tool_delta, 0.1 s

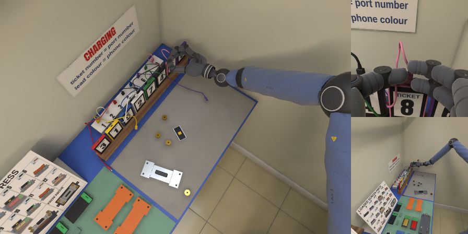R -12 874 631, -83 16 53, 54 1 84, 1, tips 0 -14 159, 15 6 159, -15 13 160. Base. Camera 1880, 1 94 35, 100 -1 0

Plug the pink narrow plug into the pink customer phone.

R491499502500500501499t500508495i500494496m500493497 B500500500
